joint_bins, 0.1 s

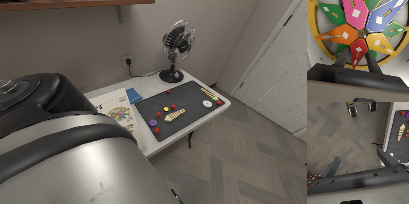R joints 103 32 -67 101 -71 116 -104, 385 -121 1138, 0 0 -100, 0 100 0, 110. L joints 100 138 -118 59 95 -68 89, -120 699 784, 0 0 -100, -22 -98 0, 54. Torso joints 393. Base. Head 49 46. Camera 93 61 1267, 46 52 -72, 75 -66 0

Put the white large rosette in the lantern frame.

128 128 128 128 128 128 128 255 123 129 133 132 129 125 129 124 128 128 128 128 128 128
